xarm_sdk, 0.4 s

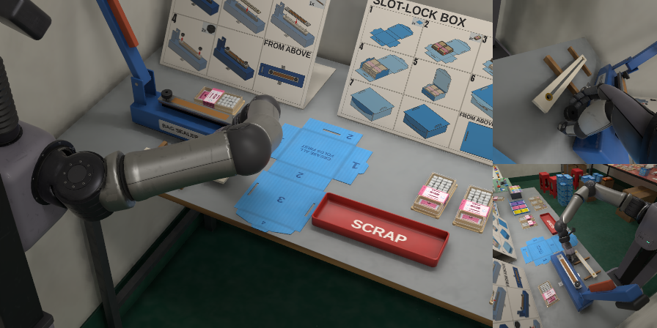R 469 -186 12, 0 0 -100, 0 100 0, 36, tips 13 15 105, 20 64 105, 5 63 105, -9 34 55. Camera -685 -938 1239, 64 38 -67, 49 -87 -3
arm.set_servo_cartesian([468.7, -185.5, 12.2, -179.9, -0.1, 179.9])
arm.set_gripper_position(376)
arm.move_thumb(12.5, 15.1, 104.7)
arm.move_index(20.2, 63.6, 104.9)
arm.move_middle(5.3, 63.2, 105.2)
arm.move_ring(-8.7, 34.1, 55.4)

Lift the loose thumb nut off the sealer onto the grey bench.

arm.set_servo_cartesian([468.7, -185.4, 32.8, -179.9, -0.1, 179.9])
arm.set_gripper_position(380)
arm.move_thumb(12.6, 15.1, 103.8)
arm.move_index(20.6, 64.2, 104.6)
arm.move_middle(5.0, 62.8, 105.4)
arm.move_ring(-8.7, 34.2, 54.8)
